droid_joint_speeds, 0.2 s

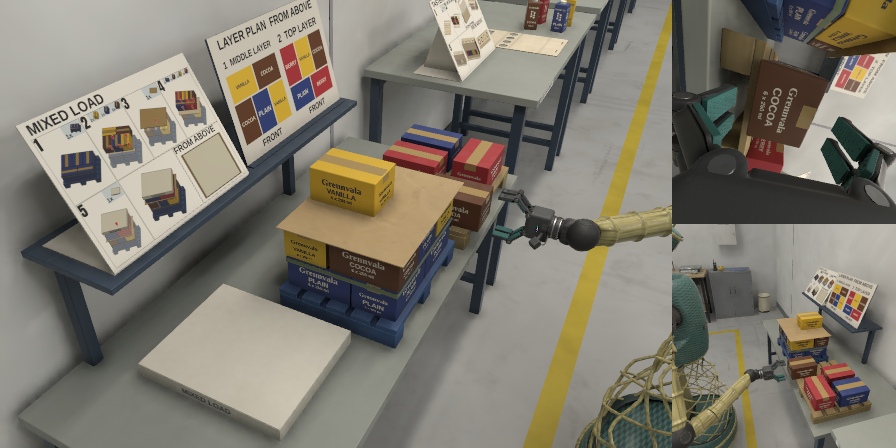R joints 14 36 124 116 -56 47 -4, 681 -46 106, 97 23 0, 0 0 100, 112. Torso joints 608. Base. Camera 65 1311 1040, 55 -61 -56, -74 -67 0

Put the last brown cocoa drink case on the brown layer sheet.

[0.09, -0.02, -0.01, -0.08, 0.05, -0.05, 0.02, 0.00, 0.000, 0.000, 0.000, 0.00]
